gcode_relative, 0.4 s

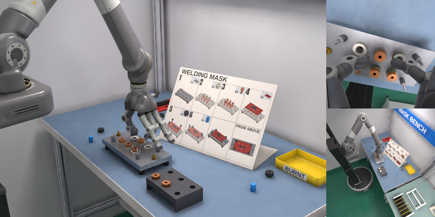R 464 -103 75, 0 0 -100, 10 -99 -1, 38, tips 0 -32 157, 30 120 161, 0 29 160, -30 118 163. Base. Camera -346 -1154 685, 62 70 -36, 74 -67 -3

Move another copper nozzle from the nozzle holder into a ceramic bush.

G91 G1 X-3.5 Y-6.0 Z10.0 A0.0 B0.0 C-2.5 S38.2
M100 (index) 0.0 2.4 -1.2
M100 (ring) 0.0 2.4 -1.8
